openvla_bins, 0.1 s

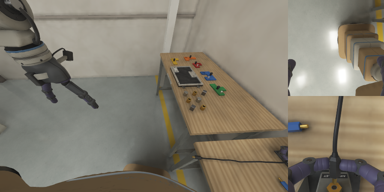R 680 317 460, -2 69 73, -2 -73 69, 10, tips 0 -15 130, 0 11 129. L -234 21 317, 0 68 73, 99 11 -10, 126, tips 0 75 146, 0 -74 147. Base. Camera 1453, 0 -68 -73

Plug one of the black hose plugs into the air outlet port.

129 128 128 128 128 128 1 128 128 128 128 128 128 128 128 128 128 128 128 255 128 128 128 128 128 128 128 128 128
